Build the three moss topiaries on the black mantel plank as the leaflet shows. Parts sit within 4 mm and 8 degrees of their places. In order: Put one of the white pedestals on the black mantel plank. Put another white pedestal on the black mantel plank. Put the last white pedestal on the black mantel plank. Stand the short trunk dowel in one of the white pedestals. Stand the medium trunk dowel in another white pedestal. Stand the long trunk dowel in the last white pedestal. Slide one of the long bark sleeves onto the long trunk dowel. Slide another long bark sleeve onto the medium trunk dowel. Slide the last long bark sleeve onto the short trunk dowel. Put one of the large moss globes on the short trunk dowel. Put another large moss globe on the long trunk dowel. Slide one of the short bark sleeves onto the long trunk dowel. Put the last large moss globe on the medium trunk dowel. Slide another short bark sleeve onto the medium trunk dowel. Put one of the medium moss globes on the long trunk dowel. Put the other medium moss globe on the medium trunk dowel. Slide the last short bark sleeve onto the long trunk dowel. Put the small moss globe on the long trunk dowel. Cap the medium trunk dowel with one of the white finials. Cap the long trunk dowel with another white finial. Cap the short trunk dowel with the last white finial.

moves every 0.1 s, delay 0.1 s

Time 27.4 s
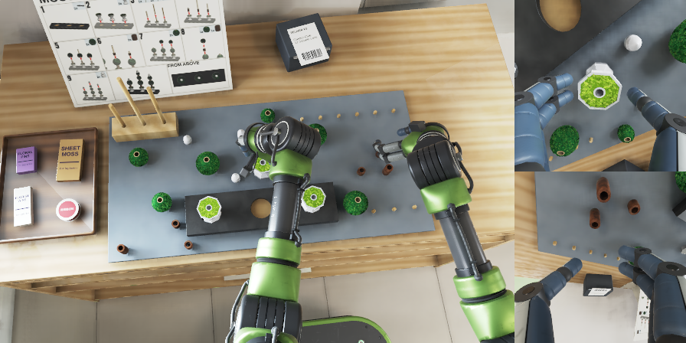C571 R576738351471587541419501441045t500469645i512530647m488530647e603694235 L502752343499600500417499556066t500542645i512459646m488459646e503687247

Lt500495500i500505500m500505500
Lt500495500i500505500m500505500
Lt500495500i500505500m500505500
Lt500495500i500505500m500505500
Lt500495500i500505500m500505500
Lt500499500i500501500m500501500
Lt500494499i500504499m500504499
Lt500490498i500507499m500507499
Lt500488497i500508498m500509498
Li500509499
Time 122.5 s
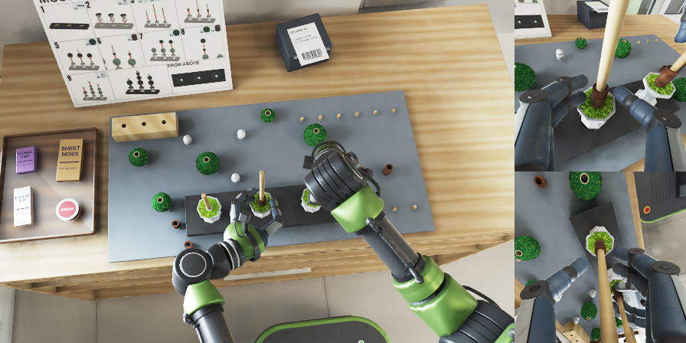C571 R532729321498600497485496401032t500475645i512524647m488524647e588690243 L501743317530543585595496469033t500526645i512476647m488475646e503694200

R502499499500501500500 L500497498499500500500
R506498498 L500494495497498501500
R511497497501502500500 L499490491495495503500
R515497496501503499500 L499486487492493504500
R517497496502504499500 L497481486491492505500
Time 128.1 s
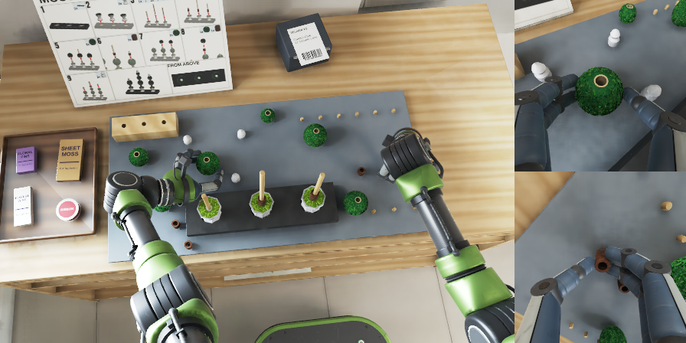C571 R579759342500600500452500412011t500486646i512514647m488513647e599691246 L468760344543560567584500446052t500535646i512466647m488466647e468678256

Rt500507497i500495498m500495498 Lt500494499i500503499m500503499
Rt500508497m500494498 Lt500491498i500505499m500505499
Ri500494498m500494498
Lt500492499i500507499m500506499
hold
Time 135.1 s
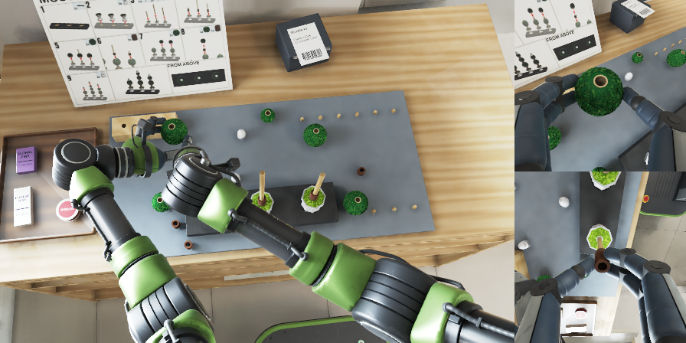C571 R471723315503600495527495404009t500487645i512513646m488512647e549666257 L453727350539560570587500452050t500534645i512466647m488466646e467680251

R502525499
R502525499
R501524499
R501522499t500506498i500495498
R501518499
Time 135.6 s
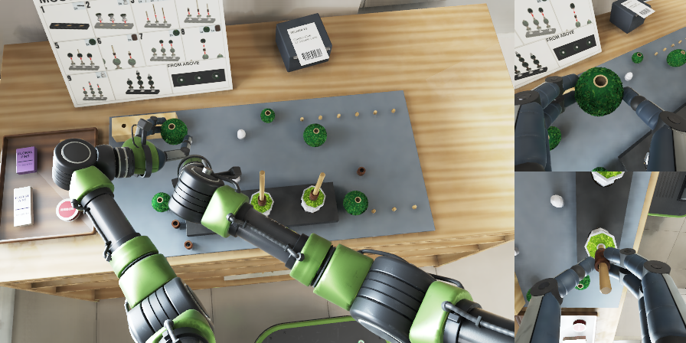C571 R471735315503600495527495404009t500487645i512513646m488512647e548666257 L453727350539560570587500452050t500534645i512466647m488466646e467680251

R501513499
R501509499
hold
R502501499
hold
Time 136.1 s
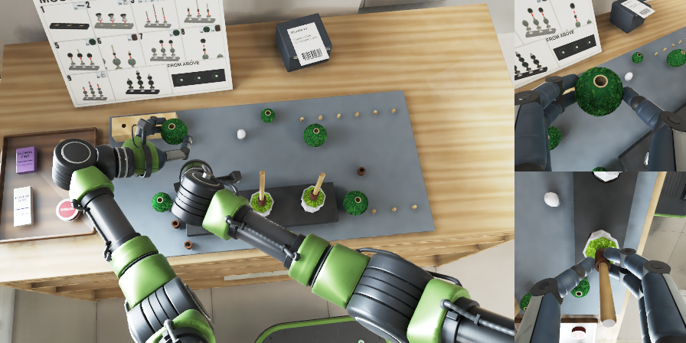C571 R471741315503600495527495404009t500487645i512513646m488512647e547664258 L453727350539560570587500452050t500534645i512466647m488466646e467680251

hold
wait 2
Rt500505498i500496498m500495498
Rt500502500i500499500m500498500
Rt500499500i500501500m500501500
Rt500498500i500502500m500502500
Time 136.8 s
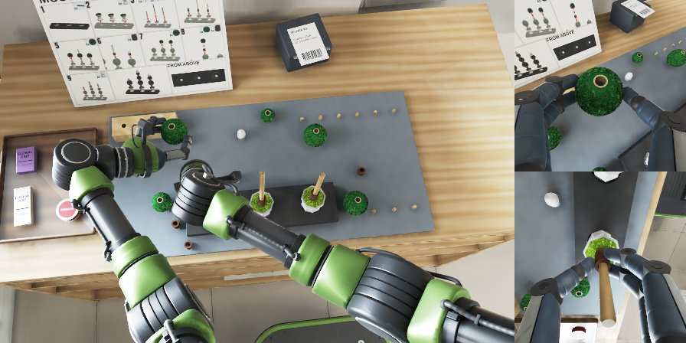C571 R471741315503600495527495404010t500486645i512514646m488513647e547664258 L453727350539560570587500452050t500534645i512466647m488466646e467680251

Rt500496500i500503500m500504500
Rt500495500i500504500m500504500
Rt500489500i500512500m500513500
Ri500510500m500510500
Rt500493500i500507500
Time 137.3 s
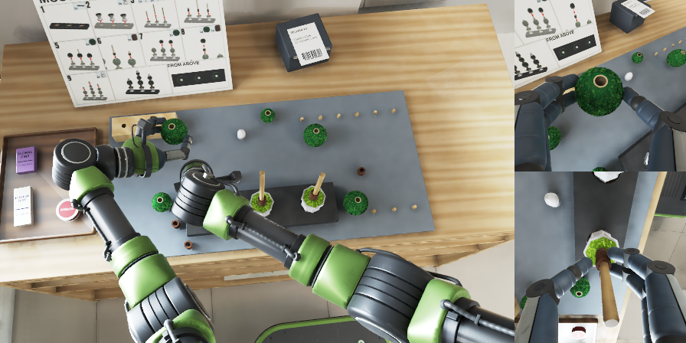C571 R471741315503600495527495404021t500480646i512519646m488518647e547664258 L453727350539560570587500452050t500534645i512466647m488466646e467680251

hold
R501498499
R501491499501500501500
R502481498
R502469499502499501500
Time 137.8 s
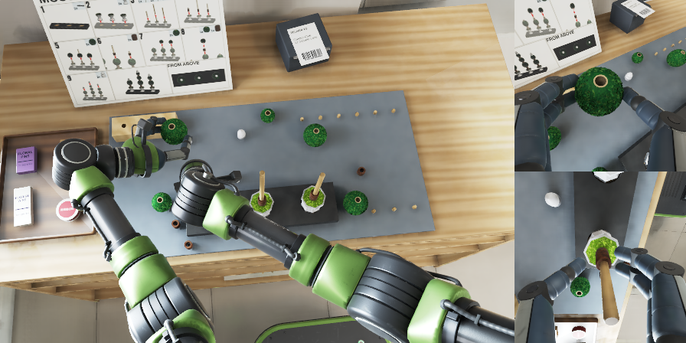C571 R471739316502600496527495404035t500473645i512526646m488526647e548666257 L453727350539560570587500452050t500534645i512466647m488466646e467680251

R502460500503499501500
R502457500503500501500
R503457503503502500500
R507463515502506497500
R512471529502511496500t500496500i500504500m500504500
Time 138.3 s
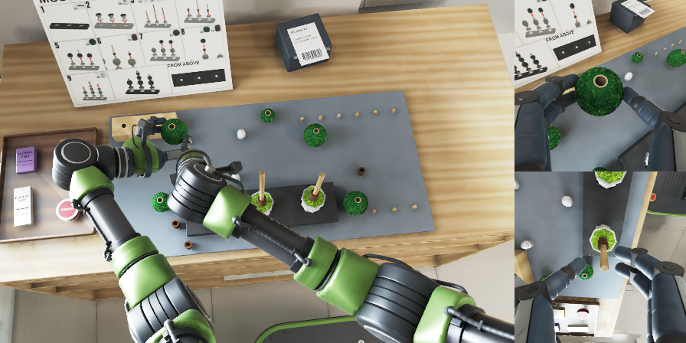C571 R471723316501600500527500404035t500473645i512526646m488526647e551669255 L453727350539560570587500452050t500534645i512466647m488466646e467680251

R523486536501514499500t500487500i500513500m500512500
R533501536500514504500t500479500i500520500m500520500
R543513532499513508500i500518500
R547519528499513511500
R548522526500512512500m500505499
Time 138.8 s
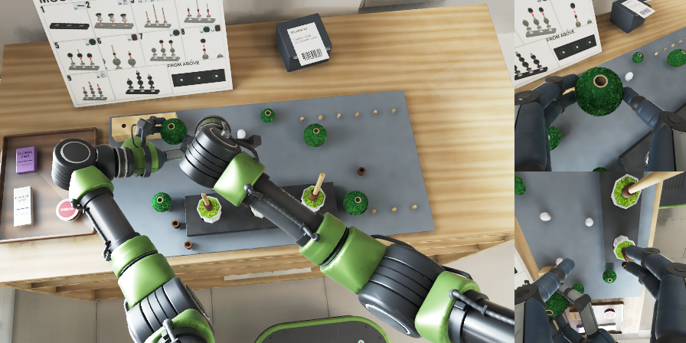C571 R484720332497600500506500400072t500454646i512544647m488544647e558670262 L453727351539560570587500452050t500534645i512466647m488466646e467680251

R546522526501512512500
R545522526501512512500
R545523526501512512500
R545523527502512513500
R545523527502512513500
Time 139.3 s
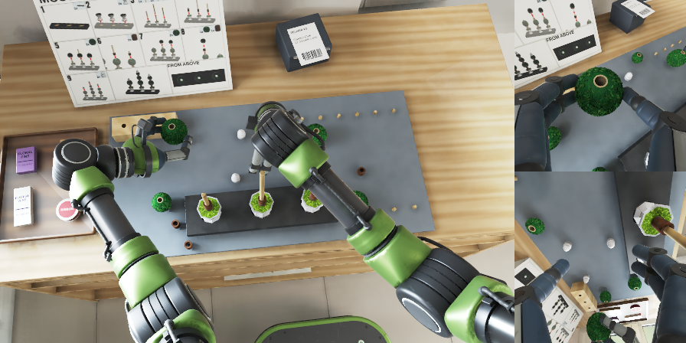C571 R502729344480598502489500401077t500452646i512547646m488547646e571678261 L453727350539560570587500452050t500534645i512466647m488466646e467680251

R545523526503512512500
R545523526504512512500
R546522526504512512500
R545522525504512512500
R540519522504511510500
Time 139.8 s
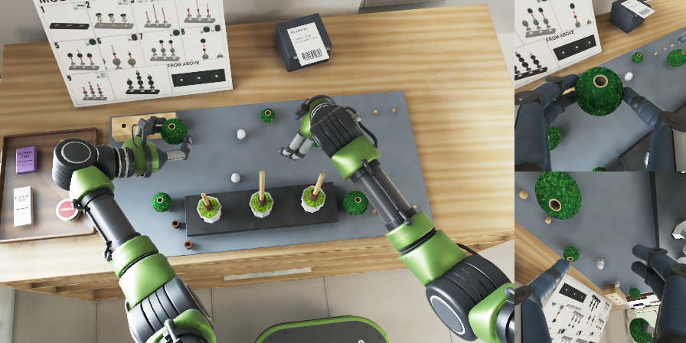C571 R522740357462592512470500405078t500452646i512547646m488547646e584684260 L453727350539560570587500452050t500534645i512466647m488466646e467680251

R533517517504510508500
R524511511503507505500
R516508504502505502500
hold
hold
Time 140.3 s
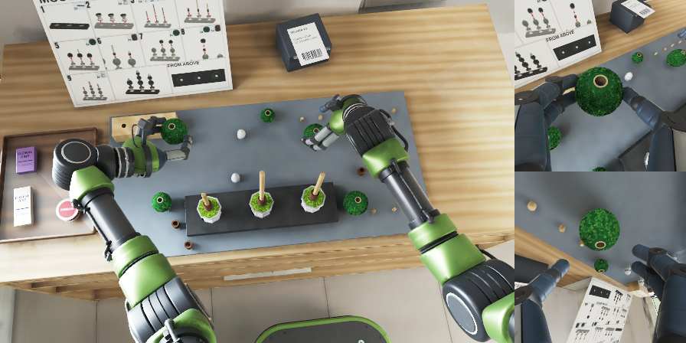C571 R535747365454586521458500409078t500452646i512547646m488547646e590686259 L453727350539560570587500452050t500534645i512466647m488466646e467680251

hold
hold
R501501499 L505491491500497501500
R501504499 L509482481500495501500
R502507498 L516472469500492500500
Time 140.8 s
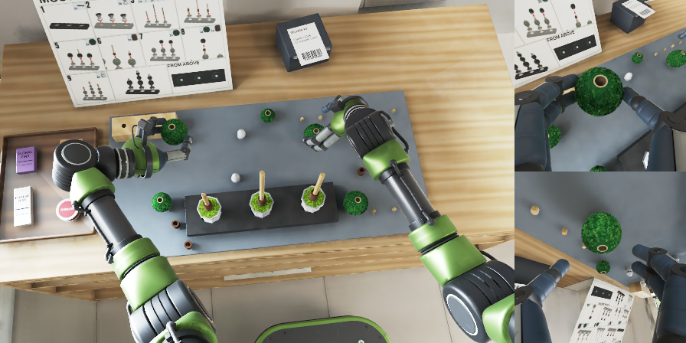C571 R536748365455586522457500410078t500452646i512547646m488547646e590686259 L453726349537560571588500453050t500534645i512466647m488466646e468681250

R502509497 L521465462500491500500
R502510497 L524465457500489500500
R501511498 L525469455500489500500
R501511498 L524480455500488499500
R501512498 L523489456501489499500
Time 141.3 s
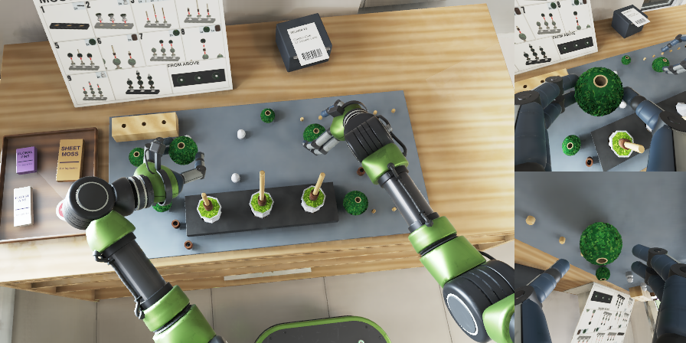C571 R536753364455586522457500410078t500452646i512547646m488547646e590686259 L462712331525561575595501468050t500534645i512466647m488467646e483691230

R501512498 L523497456501489499500
R500511498 L523501458500489500500
R500510498499500500500 L518506468500492500500
R501508499 L511509480500495500500
R501506500 L504509491
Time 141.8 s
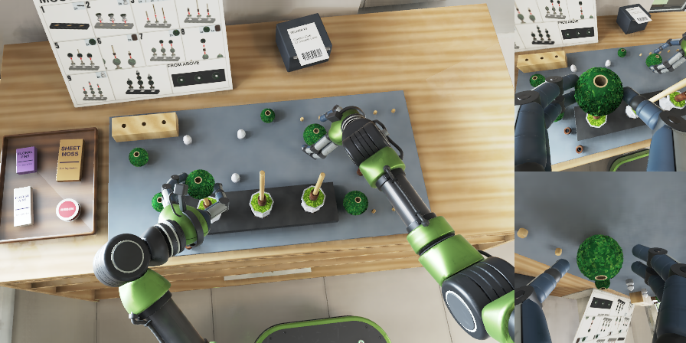C571 R536758363455587522457500410078t500452646i512547646m488547646e589685260 L472712314513561579599500484050t500534645i512466647m488467646e499694208

R500504500 L501508496
R500502499 L500505499
R500500499
hold
Rt500504500i500495500m500495500
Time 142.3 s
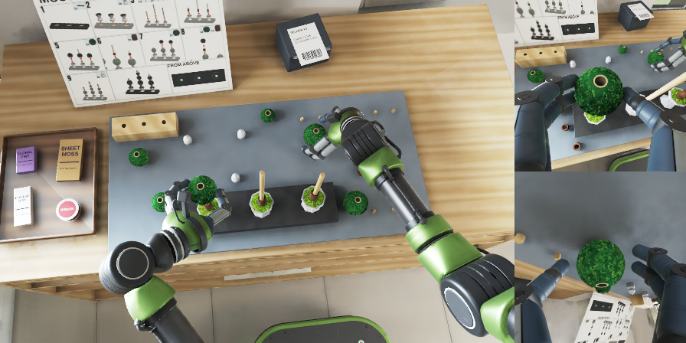C571 R536760363455587521457500410078t500452646i512547646m488547646e589684261 L472715313512561579599500485050t500534645i512466647m488467646e502694205

Rt500505500
Rt500505500i500495500m500495500
Rt500505500i500495500m500495500
Rt500505500i500495500m500495500
Rt500505500i500495500m500495500
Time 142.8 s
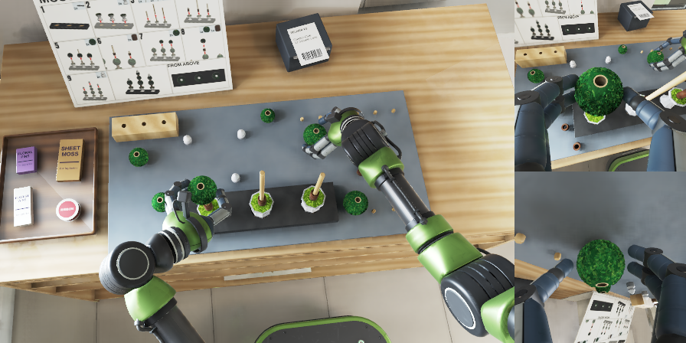C571 R536760364455587521457500410066t500458646i512541646m488541646e589684261 L472715313512561579599500485050t500534645i512466647m488467646e502694205

Rt500505500i500495500m500495500
Rt500505500i500495500m500495500
Rt500505500i500495500m500495500
Rt500505500i500495500m500495500
Rt500501500i500495500m500500501
Rt500502500i500499500m500499500
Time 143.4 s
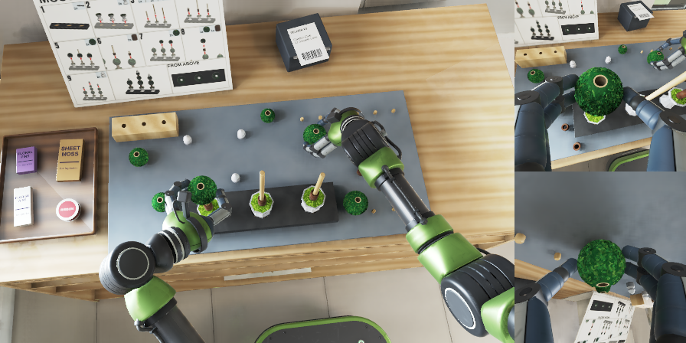C571 R536760363455587521457500410053t500465646i512534647m488534646e589684261 L472715313512561579599500485050t500534645i512466647m488467646e502694205

Rt500506499i500497500m500496500
Rt500509498i500495499m500493499
hold
Ri500493499m500493499
Rm500492499
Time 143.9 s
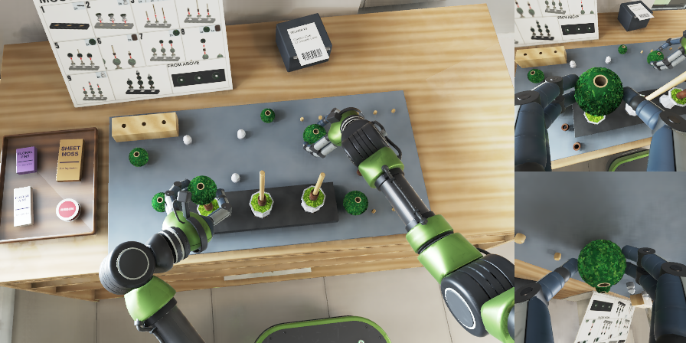C571 R536760363455587521457500410051t500466645i512534647m488534647e589684261 L472715313512561579599500485050t500534645i512466647m488467646e502694205

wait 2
L500500499
L499502500
L499503500501500500500
L499503500
L500503499
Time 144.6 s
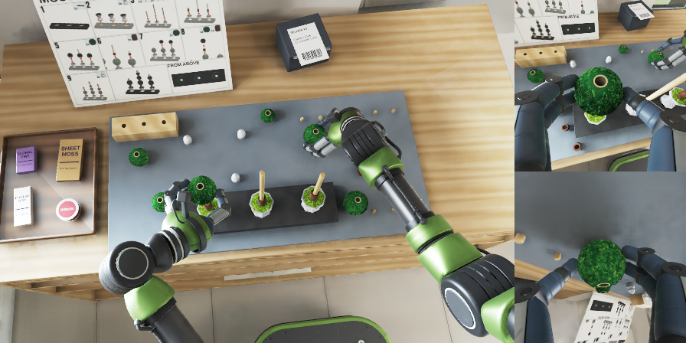C571 R536760363455587521457500410051t500466645i512534647m488534647e589684261 L471715313512560579599500485050t500534645i512466647m488467646e502694206

L500503499
L501503499
L501503499
L501503499
L501504499
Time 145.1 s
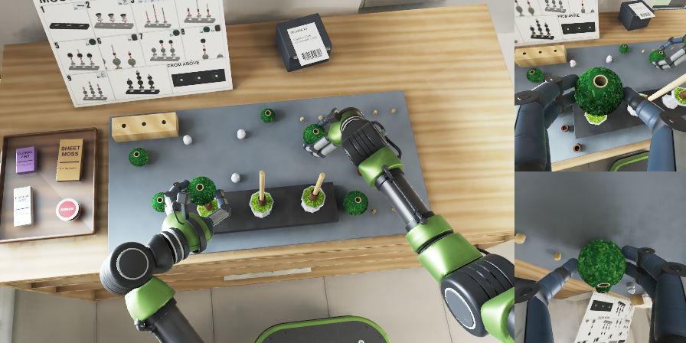C571 R536760363455587521457500410051t500466645i512534647m488534647e589684261 L471717313512560579599500485050t500534645i512466647m488467646e502694205

L501504499
L501505499
L501504499
hold
hold
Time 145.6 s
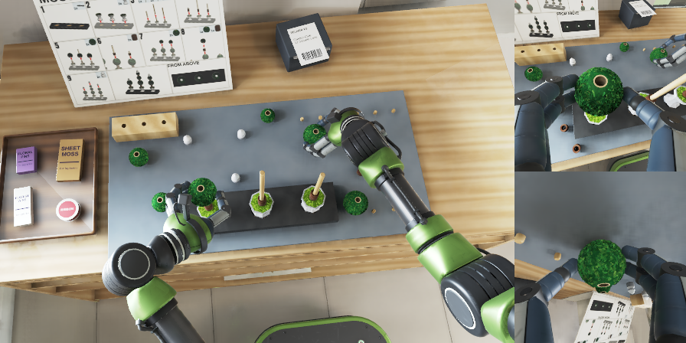C571 R536760363455587521457500410051t500466645i512534647m488534647e589684261 L471719313512560579599500485050t500534645i512466647m488467646e502694205

hold
L501503499
L501507499
L501512499
L500516500
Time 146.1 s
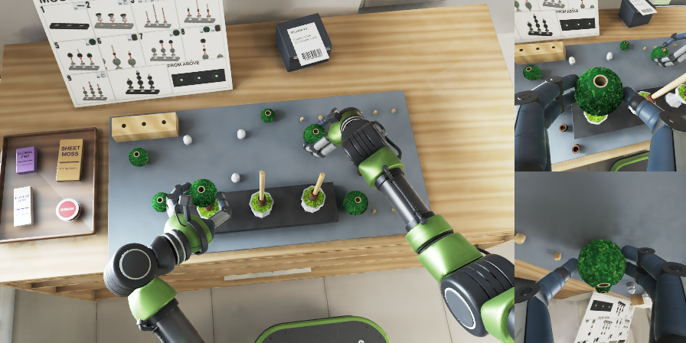C571 R536760363455587521457500410051t500466645i512534647m488534647e589684261 L471721313512560579599500485050t500534645i512466647m488467646e502694205

L500518500
L501518500
L501517499
L501515498
L501511498
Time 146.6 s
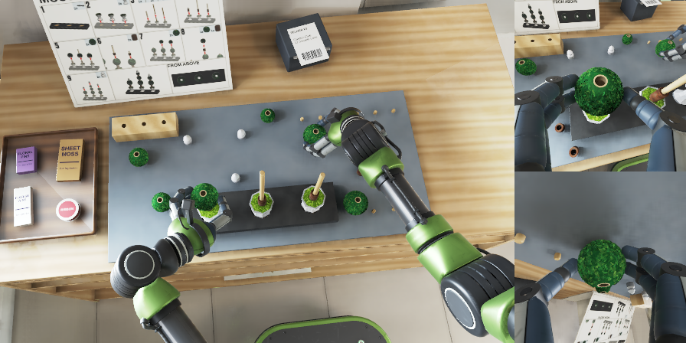C571 R536760363455587521457500410051t500466645i512534647m488534647e589684261 L471730314512560579599500485050t500534645i512466647m488467646e502694205

L501508498
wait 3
Lt500494499i500505499m500505499
Lt500498500i500502500m500502500
Lt500501500i500499500m500499500
Lt500502500i500498500m500498500
Lt500503500i500496500m500496500
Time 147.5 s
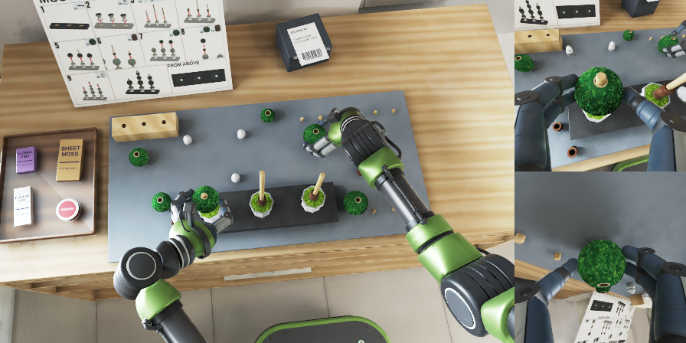C571 R536760363455587521457500410051t500466645i512534647m488534647e589684261 L471732313512560579599500485053t500535645i512465647m488466647e502694205

Lt500504500i500495500m500495500
Lt500511500i500490500m500489500
Li500491500m500491500
hold
hold
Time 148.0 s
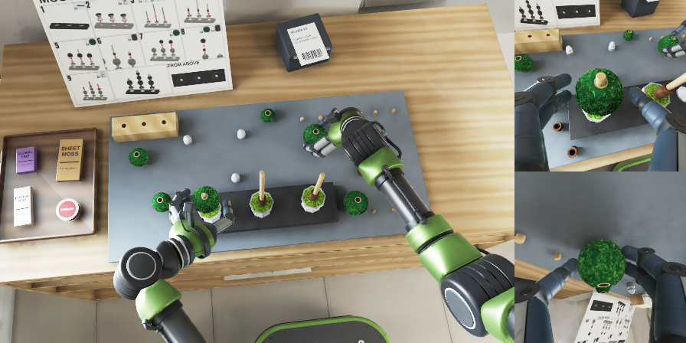C571 R536760363455587521457500410051t500466645i512534647m488534647e589684261 L471732313512560579599500485074t500546645i512455647m488455647e502694205

L500499498
R500494499 L500496495
R500489499 L499492490
R500482499 L498488483
R500475498 L496485479498499500500t500496500i500504500m500504500
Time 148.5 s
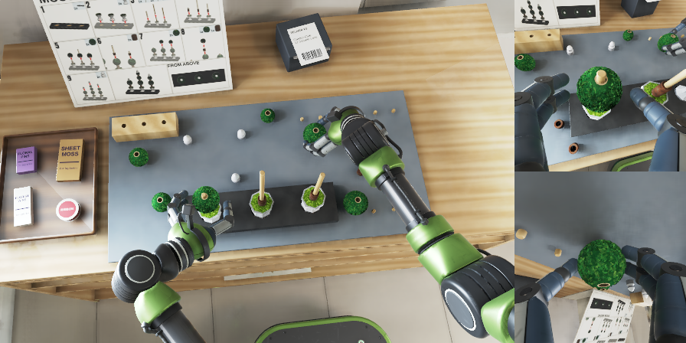C571 R536756364455587521457500410051t500466645i512534647m488534647e589685260 L471730310512560579599500485075t500547645i512454647m488454647e504694204

R497464495500501500500 L495487478494496501500t500488500i500512500m500512500
R494456491500502500500 L493492480490493501500t500488500
R490449487500503500500 L492498484487491501500t500488500i500512500m500512500
R487446484500503500500 L491502488486491501500t500497500i500502500m500503500
R486445483500503500500 L492504490485490501500t500497500i500503500m500503500
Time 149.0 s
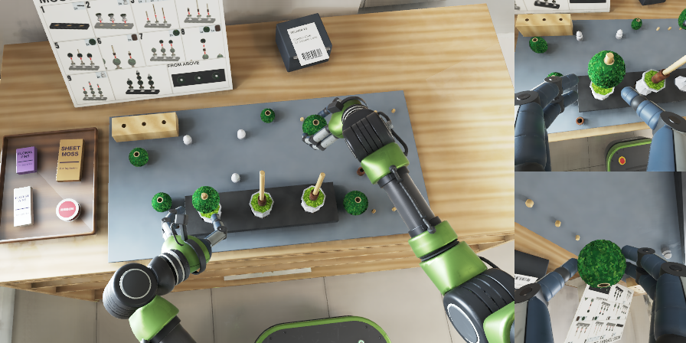C571 R533739360456587523454500411051t500466645i512534647m488534647e590687256 L468727302505570571600500494050t500534646i512466647m488467647e507693201

R485444483500503500500 L492505491485490501500t500498500i500502500m500502500
R485444483500503500500 L492506492485490500500t500494499i500505499m500505499
R485443483500503500500 L492506493485490499500t500498500i500502500m500502500
R485443483500503500500 L492506493485491499500i500501500
R484445482499503500500 L492507493484491499500t500497500i500504500m500503500
